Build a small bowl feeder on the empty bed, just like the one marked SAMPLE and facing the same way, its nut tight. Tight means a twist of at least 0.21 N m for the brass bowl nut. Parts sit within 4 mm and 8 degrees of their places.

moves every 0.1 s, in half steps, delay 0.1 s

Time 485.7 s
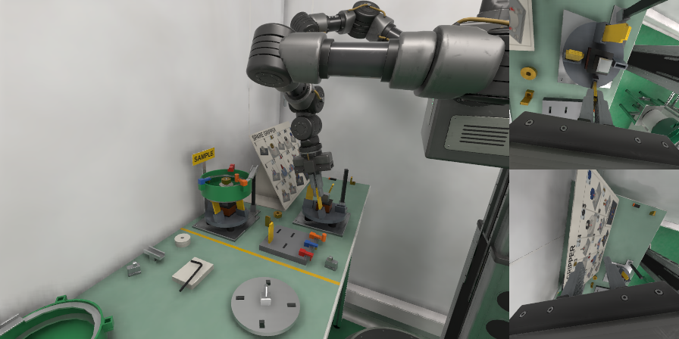C519 R538522519500600500600500499036e601443522 L553584433523597488585474455005e510488394

hold
L500502498
hold
hold
L502510498
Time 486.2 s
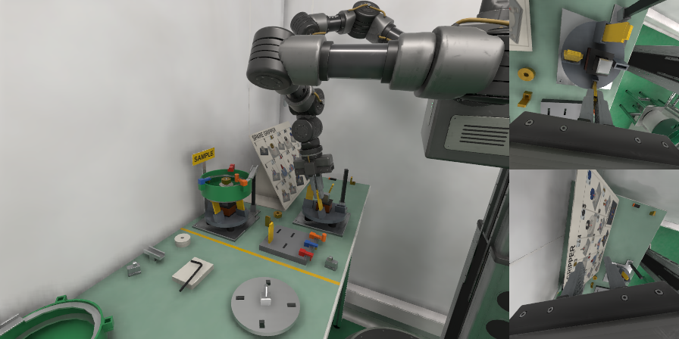C519 R538522519500600500600500499036e601443522 L553585433523597489586474455005e510489394

L503520496
L505524495
L503518496
L501510496
hold
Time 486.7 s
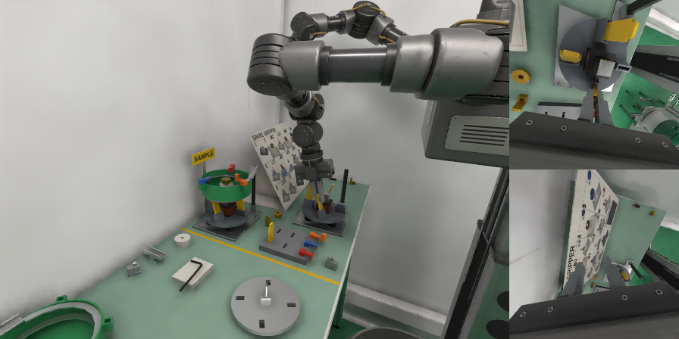C519 R538522519500600500600500499036e601443522 L554589433523597488586474455005e510492395

hold
L500506498500500500519
hold
hold
L500504498
hold
